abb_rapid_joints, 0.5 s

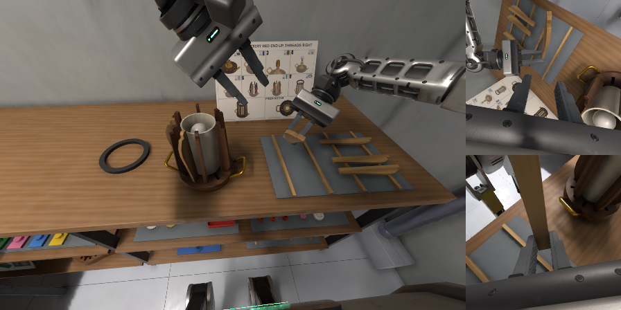R joints 96 48 -106 76 -37 89 55, 436 -199 127, -42 60 -68, 62 74 26, 20. L joints 125 27 -99 108 -60 50 92, 385 -62 299, 15 -60 -78, -19 76 -62, 36. Torso joints 413. Base. Head -5 48. Camera 119 -7 425, 67 -6 -74, -9 -100 0
T_ROB_R: MoveAbsJ [95.6,48.5,-106.4,76.2,-37.1,88.6,55.3], vmax, fine, tool0;
T_ROB_R: g_MoveTo 19.8;
T_ROB_L: MoveAbsJ [124.9,27.3,-98.7,108.0,-59.7,50.0,92.5], vmax, fine, tool0;
T_ROB_L: g_MoveTo 36.2;
Set_torso [413.2];
Set_base [0.0,0.0,0.0];
Set_head [-5.1,47.9];

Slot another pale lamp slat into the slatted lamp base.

T_ROB_R: MoveAbsJ [97.6,56.1,-109.9,84.6,-32.8,78.6,73.2], vmax, fine, tool0;
T_ROB_R: g_MoveTo 0.0;
T_ROB_L: MoveAbsJ [124.7,27.4,-98.9,108.2,-60.0,49.7,92.6], vmax, fine, tool0;
Set_torso [414.6];
Set_base [0.1,0.0,0.0];
